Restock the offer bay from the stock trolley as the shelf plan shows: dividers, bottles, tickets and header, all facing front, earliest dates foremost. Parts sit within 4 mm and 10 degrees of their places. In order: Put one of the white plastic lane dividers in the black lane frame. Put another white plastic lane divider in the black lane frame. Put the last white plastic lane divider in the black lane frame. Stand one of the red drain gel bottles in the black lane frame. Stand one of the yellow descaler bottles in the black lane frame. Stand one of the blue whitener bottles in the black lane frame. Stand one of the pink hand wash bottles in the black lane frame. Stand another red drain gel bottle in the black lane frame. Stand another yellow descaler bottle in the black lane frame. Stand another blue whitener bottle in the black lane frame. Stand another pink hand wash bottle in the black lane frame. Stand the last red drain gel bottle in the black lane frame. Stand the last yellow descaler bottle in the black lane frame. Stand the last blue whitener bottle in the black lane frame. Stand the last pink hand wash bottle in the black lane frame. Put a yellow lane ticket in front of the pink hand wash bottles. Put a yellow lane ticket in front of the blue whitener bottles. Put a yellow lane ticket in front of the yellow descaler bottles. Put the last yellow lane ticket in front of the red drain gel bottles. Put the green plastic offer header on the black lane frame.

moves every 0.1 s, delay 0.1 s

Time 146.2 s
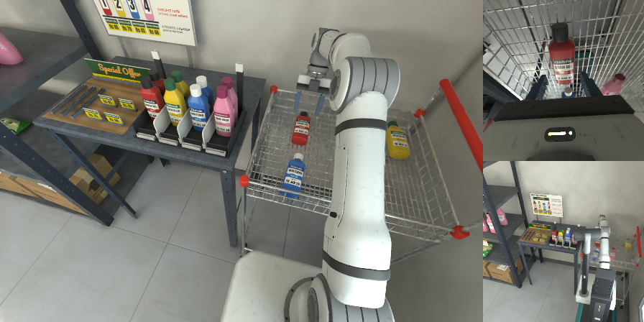C552 R557630408495594466596496472066e556558338

hold
R500505500
R500512501
R500522501
R500529500
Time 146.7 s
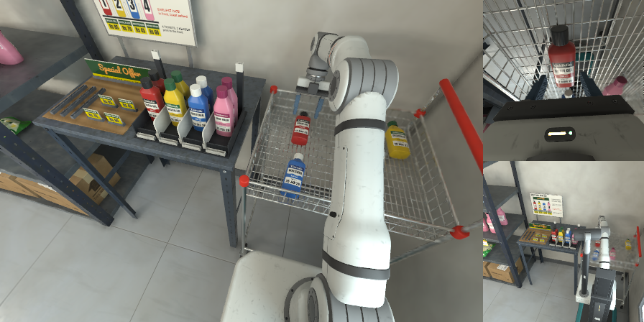C552 R557635408495594467596496472066e556559339

R500530499
R500527499
R500519500
R500511500
R500504500
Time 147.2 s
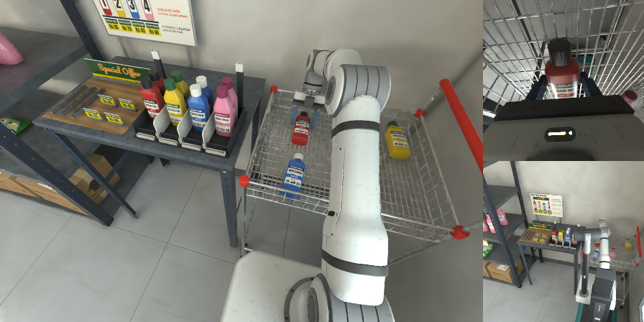C552 R557647408495594467596496473066e556563341

hold
hold
R500500500500500499481
hold
R500500500500500500500
hold
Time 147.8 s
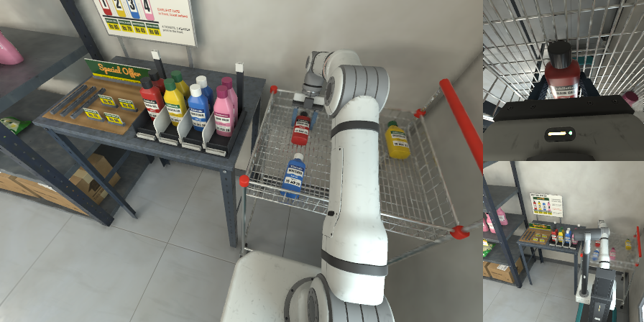C552 R557648408495594467596495472058e556563341

hold
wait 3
R500492500
R500483499
R500467499
R498456497501500500500
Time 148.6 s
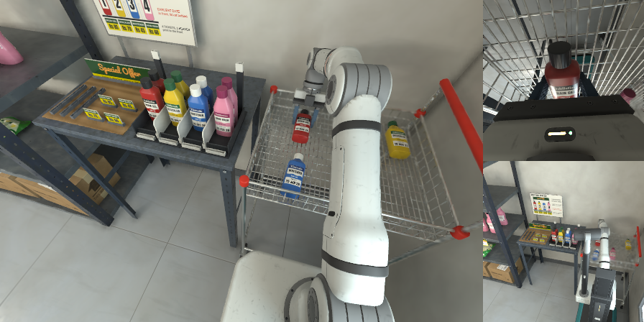C552 R557641408495594467596495472057e556561340

R488449487504500499500
R476450475507500498500
R466455466512500496500
R462463463516500495500
R460467461518500495500
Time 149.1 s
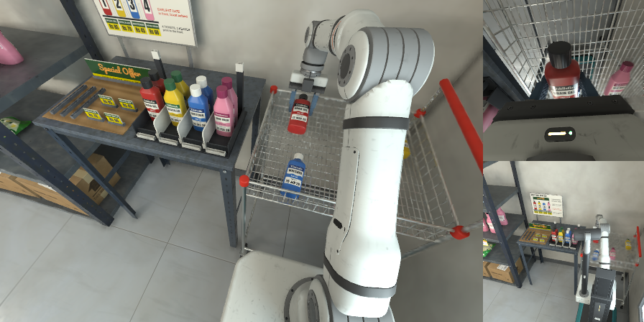C552 R545619395500599484596495472057e547534317

R460467461519500494500
R460468462519500494500
R460469462519499495500
R460469462519499495500
R459468462519500495500
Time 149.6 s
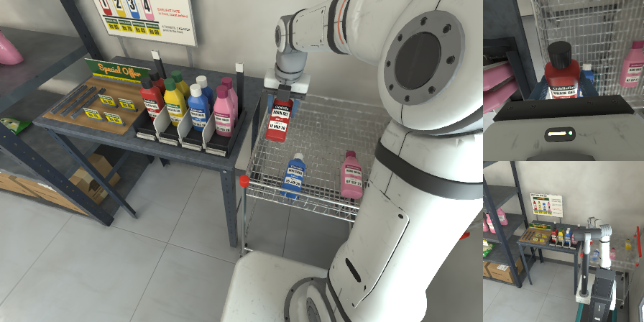C552 R523603375511597519595495470057e540515279

R454469465519500495500
R450471471519500495500
R445476482519500494500
R440481494519500495500
R436488507519500495500
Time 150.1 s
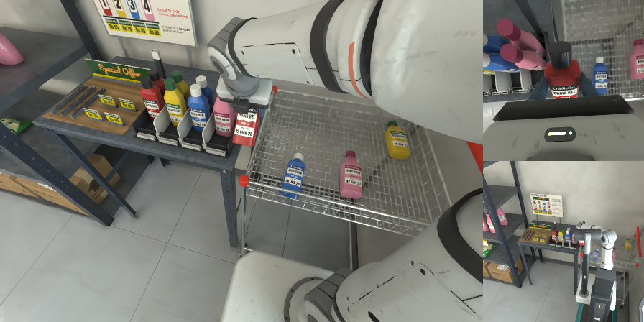C552 R496590362521583552595495469057e541513261

R436493517520500495500
R435496522520499495500
R436497522520499495500
R437497522520499495500
R437497522520500495500
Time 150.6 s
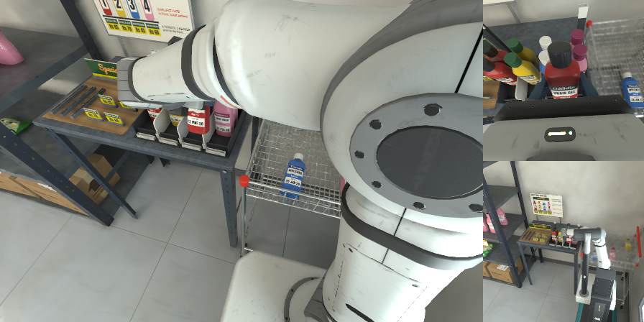C552 R463589372528557577595497468057e520518275

R437497522518500495500
R438497522516500495500
R443498520512500496500
R449499518508500498500
R459500516
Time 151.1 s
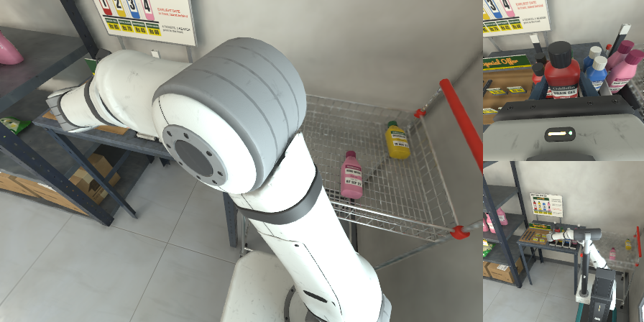C552 R432588382531535588594498467057e494532286

R469502515
R480502512
R489501507
R496500503
hold
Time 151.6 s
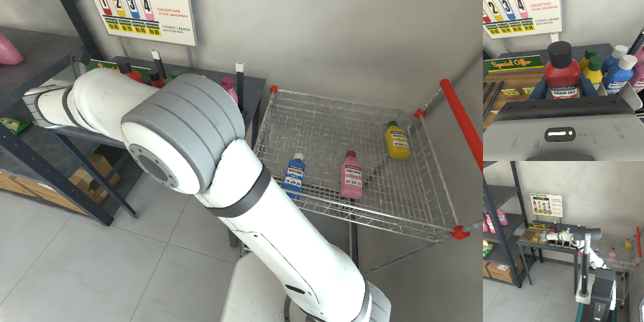C552 R421589387531534589595499467057e486540290

hold
R501499500
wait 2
R500505500501500500500
R500513501
R501525503501500499500
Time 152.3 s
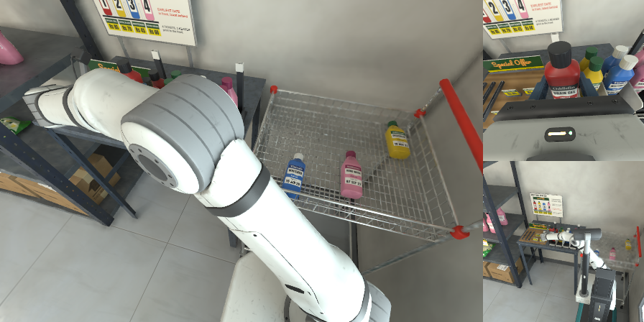C552 R421591388531533589595499467057e485541291

R502532505
R502534505
R501529504
R501521502
R501514501
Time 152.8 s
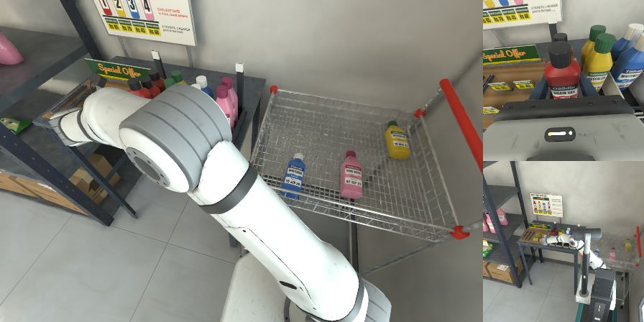C552 R422606390531533589594498467057e482546294

R500508500
R500506499
R500503499
R500502500501500500514
R500502500500500500500
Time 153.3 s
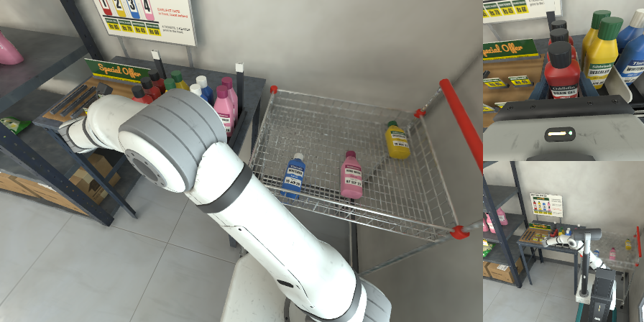C552 R422610390531532589595499467057e481547295

hold
hold
hold
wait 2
R498497494
R496494486
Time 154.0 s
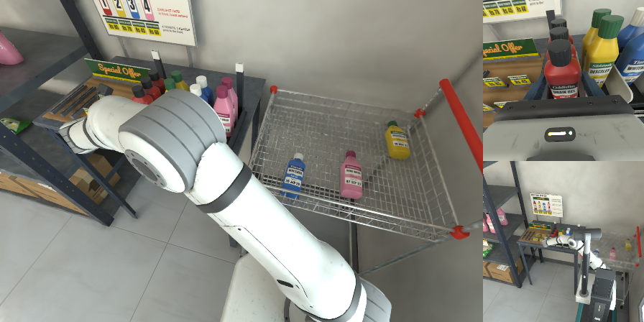C552 R422611390531533589594499467071e481547294

R494490477
R495488471
R504487465
R518487462498501500495
R539492466496501501500
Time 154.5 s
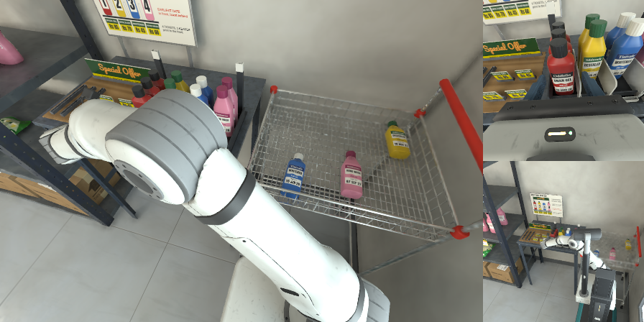C552 R422605376531533589595498468071e485539285

R555497473494500501500
R564501479491500502500
R565502480488500502500
R564504480486501503500
R564504480485501503500
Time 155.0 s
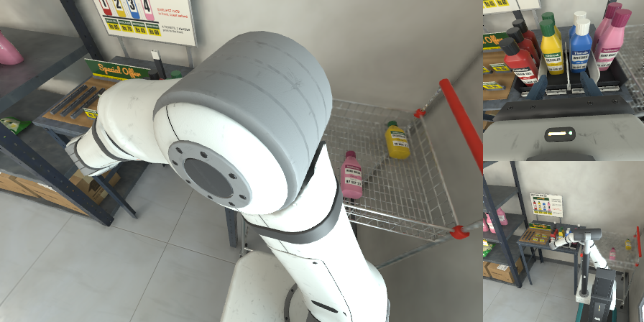C552 R453604361529548582595497468066e509521276

R565503480484501503500
R566502480484501502500
R566502482485501502500
R565504485485501503500
R565505490485501503500
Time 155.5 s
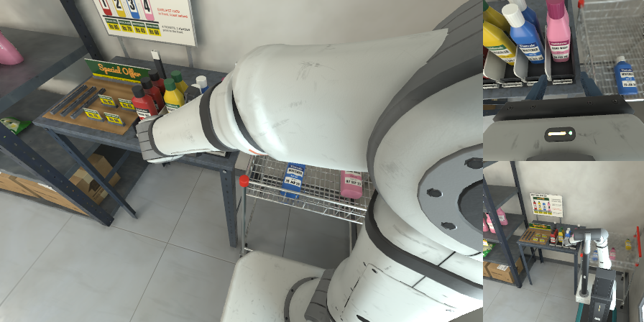C552 R484605352527568568595493469066e537513262

R566505495485501502500
R564506502485501502500
R561507508486501502500
R558507514486501502500
R557507517486501502500
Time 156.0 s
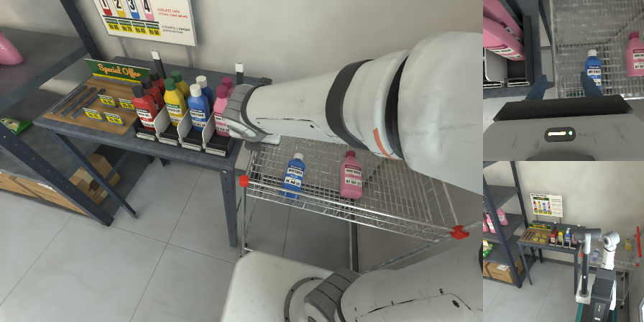C552 R516608352524584548595490470066e545512254

R559508519486501502500
R561508520486501502500
R561508520486501502500
R561508520485501502500
R561508520485501501500
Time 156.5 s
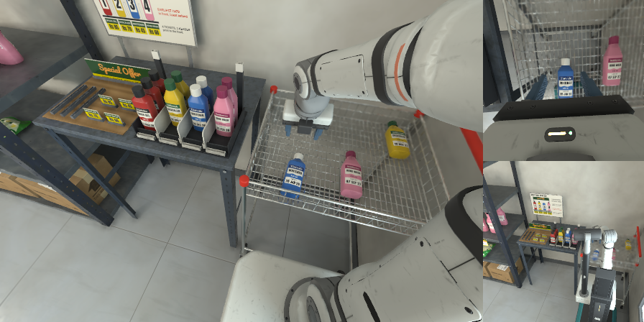C552 R547612362519595525595488472066e545513269

R562509520485501501500
R562508520485501502500
R563508520485501502500
R563508520486502501500
R563508520486502501500
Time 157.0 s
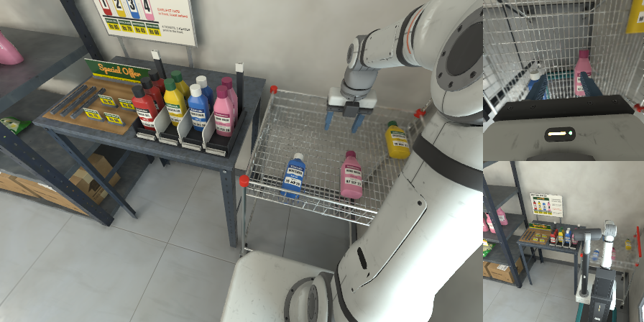C552 R582616373515599496595485474066e557521295

R562508520485501501500
R562508520485501502500
R562508520486502502500
R563507519487502501500
R562508519489501500500
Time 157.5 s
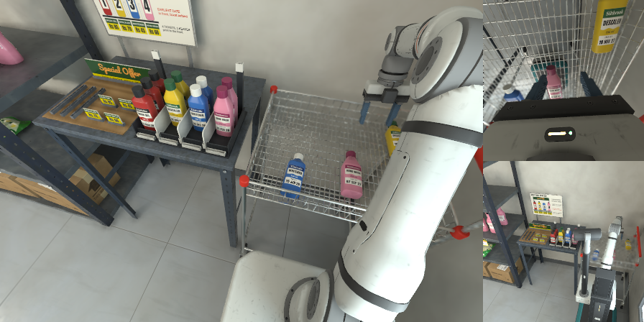C552 R611619382510596473595483475066e576543320

R559509519492500500500
R552511517495500500500
R543514513
R527518508499500499500
R515520504
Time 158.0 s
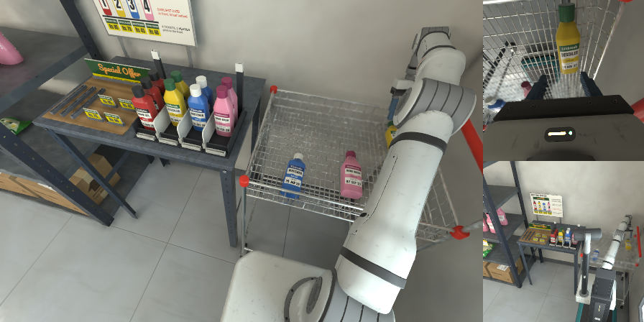C552 R638624390509593463596482477066e592572333

R506517502
R503512500
hold
R500501500
hold
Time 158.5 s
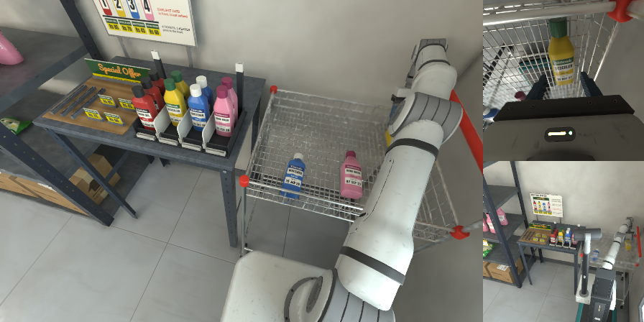C552 R641631391509592463595481477066e593575334

hold
R500505501
R501511501
R502522501
R504528501500501500500
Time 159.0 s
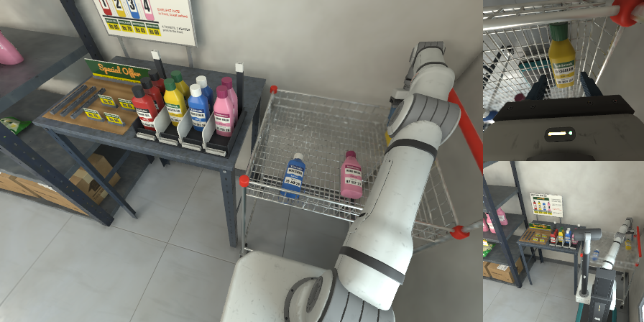C552 R641636391509592463595481477066e594577335

R504530500
R504527500
R502518499
R502511499
R501504500
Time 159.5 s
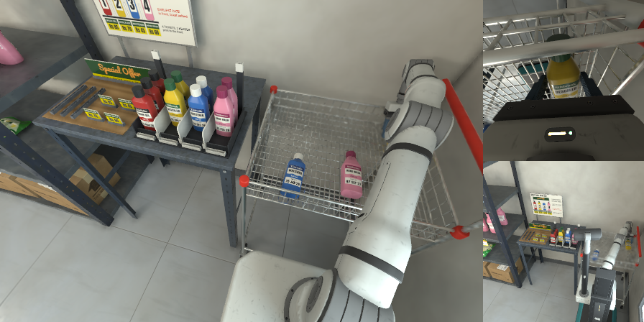C552 R643647391509592463595481476066e595582336

R500501500
hold
R500499500500500500481
R500500500
hold
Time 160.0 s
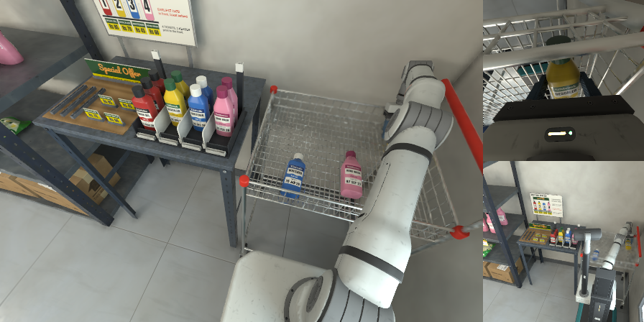C552 R643648391509592463595481476060e596582336

hold
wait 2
R499493500
R497484500
R494467500
R489456500501500500500
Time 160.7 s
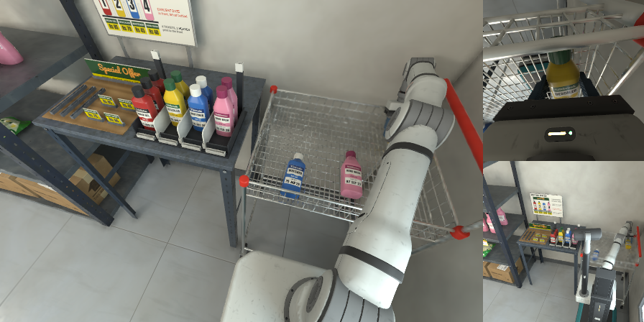C552 R641642392509592463595481476059e594579335

R474453496503500500500
R458457491505500499500
R445465486508499498500
R440474485511499498500
R438479484514500498500
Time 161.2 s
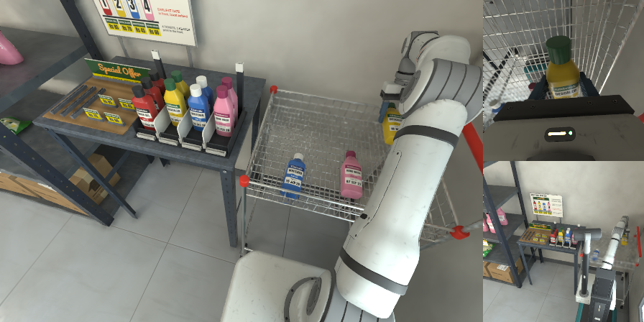C552 R620623387512596475595481475059e579546322

R437480484515500498500
R437481484516500498500
R438482485516500498500
R438481485516500498500
R438480485515500497500
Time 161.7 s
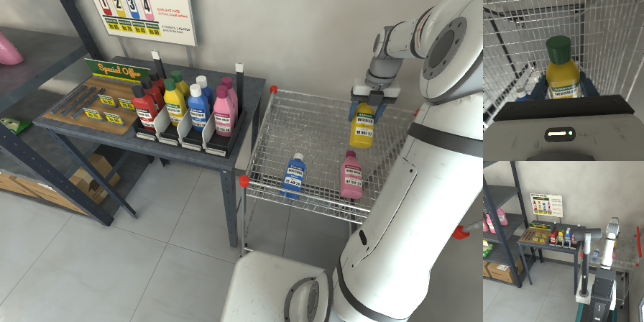C552 R587614379517598504594485470059e558522296

R438481485515500497500
R438481485516500497500
R438481484516500497500
R438480484516500497500
R439480485515500497500
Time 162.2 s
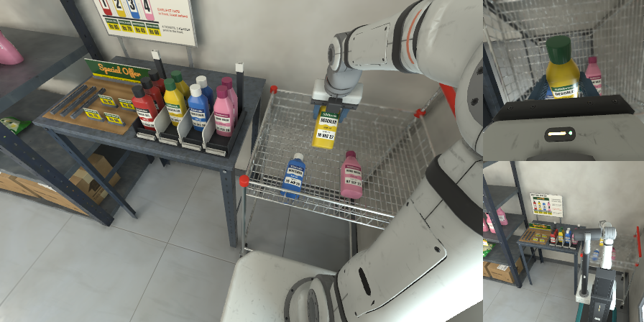C552 R555605371524592532593488465059e546513269

R439479486515501496500
R439479486515501496500
R440479486515500496500
R440480487515500496500
R439481490516501496500
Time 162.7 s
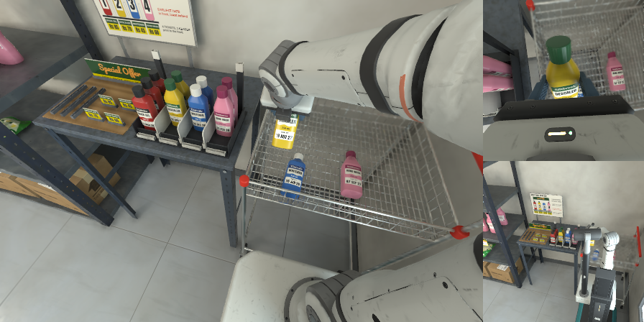C552 R523595363531577555592491462059e546512254

R437484496516501496500
R435486502516501496500
R434489509516501496500
R434492514516501495500
R434494518516501495500
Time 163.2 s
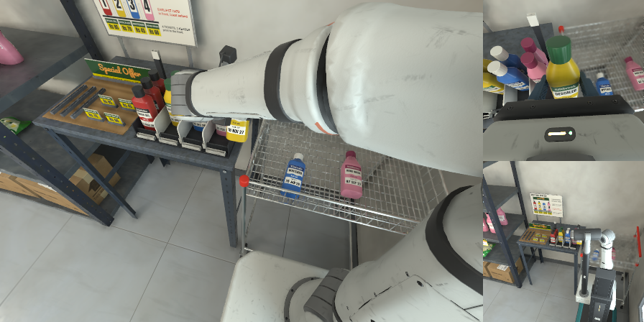C552 R490589365538556574590495457059e535513265

R434496520516501495500
R435497520514501496500
R436498519511501496500
R441498518508500497500
R448499518505500498500
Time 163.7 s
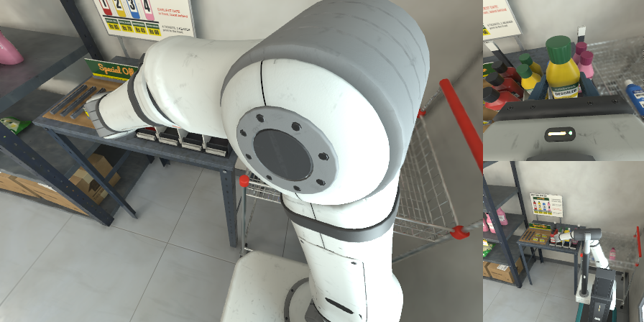C552 R456588375543536583589498454059e507523280

R459501516
R469502514
R480502510
R488500506
R495499503
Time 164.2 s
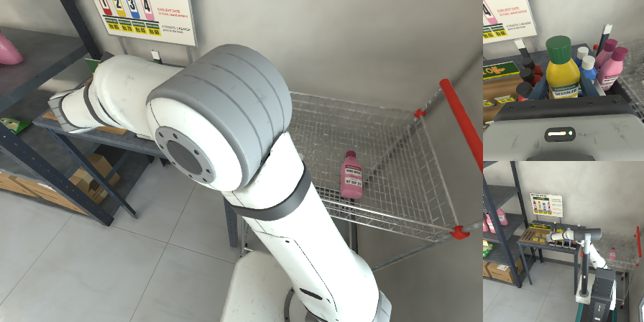C552 R441589382543534583589498454059e495532286

hold
hold
R500500500501500500500
hold
hold
R501505500500499500500
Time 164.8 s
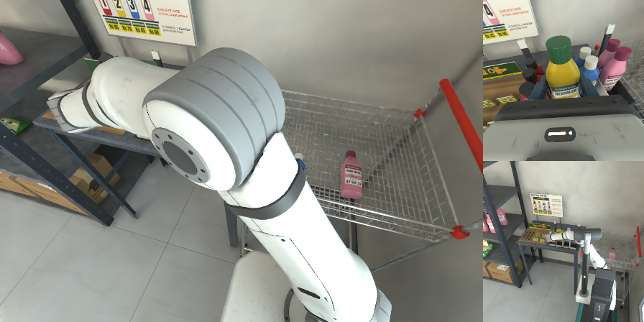C552 R441589382543533584589499455059e495532287

R501513501501498500500
R501524502
R501532504501499500500
R501533504
R502527504
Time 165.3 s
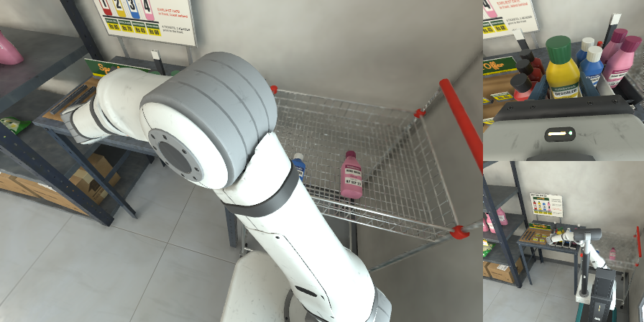C552 R441602383541532585590499457059e492535289

R502519502
R501512502
R500509501
R500506500
R500504499
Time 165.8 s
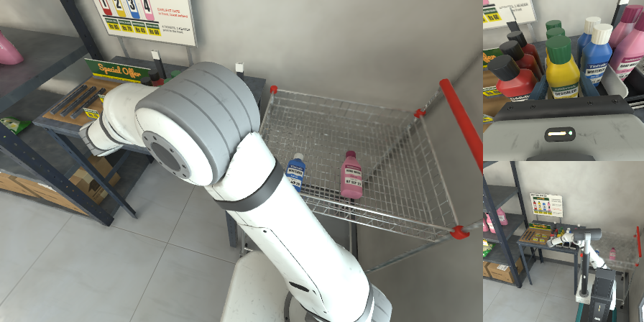C552 R442609384541533585590499456059e489538291

R500502499500500500514
R500502500500500500510
hold
hold
hold
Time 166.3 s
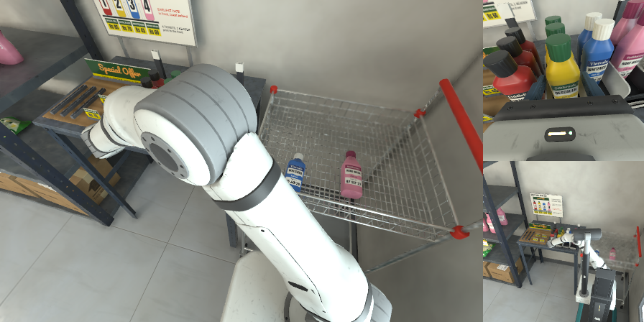C552 R441610384541532585590499456069e489538292

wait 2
R498497494
R495494486
R492490478
R491488472499500500500
R500487466497500501500
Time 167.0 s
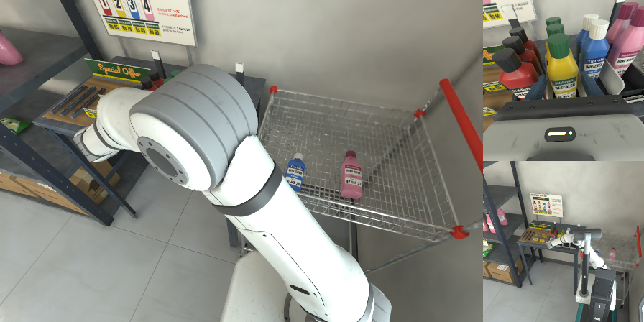C552 R439607378541533585590499457069e489536287

R514488462495500502503
R535493466488499505500
R550501473481499508500
R559504477476500510495
R559505478474500510500
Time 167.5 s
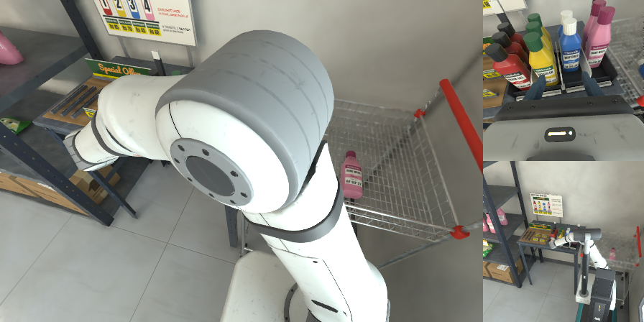C552 R457604360535557575591498458072e511521276

R558504478473499510500
R559504479473499510500
R557505480474500510500
R554506483476500509500
R551507487477499509500
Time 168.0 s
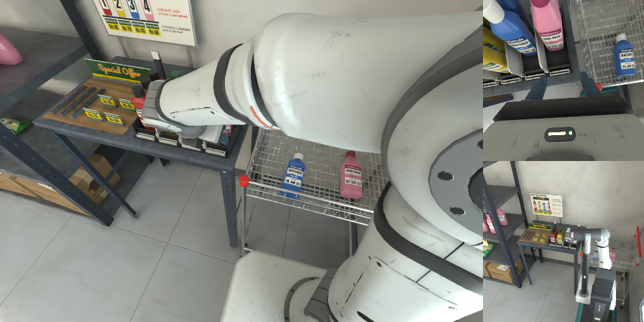C552 R484606350522587545592497461066e537513264

R550509490477499508500
R550512495477499508500
R552514498476499508500
R554516502475499508500
R555518505474499508500
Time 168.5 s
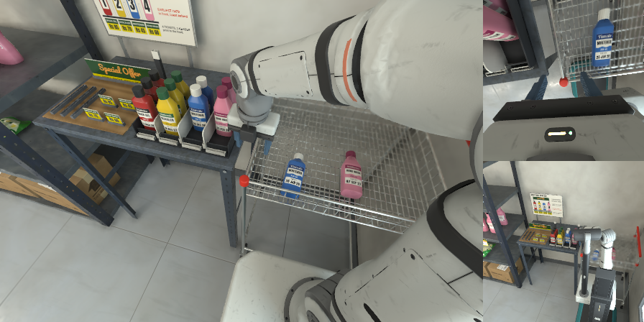C552 R511611347507600506593496464066e541513268

R554520508475499508500
R552521508477499507500
R546522508484499505500
R537523508490500503500
R524523505
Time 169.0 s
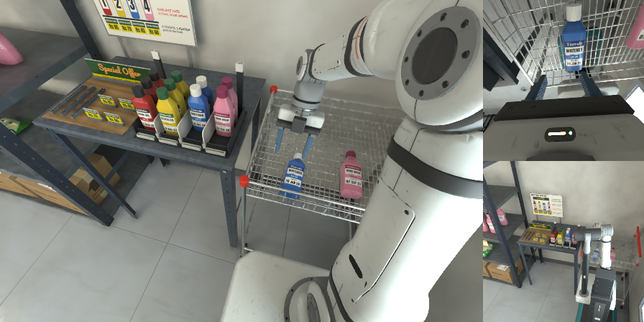C552 R537621351493595469594496467066e546520292

R512523502
R503518500500499499500
R501512500
R500506501
R500502500
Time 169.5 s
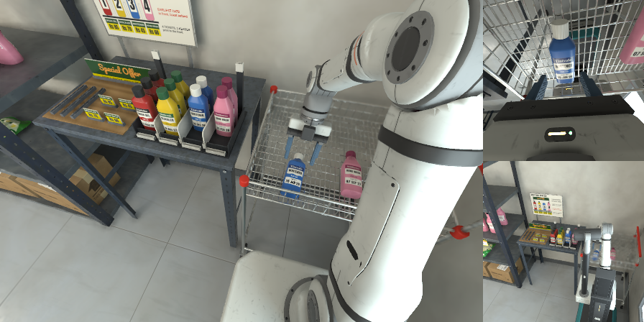C552 R541630352493594467595496468066e548522298

hold
hold
R500505500
R500511501
R501522501
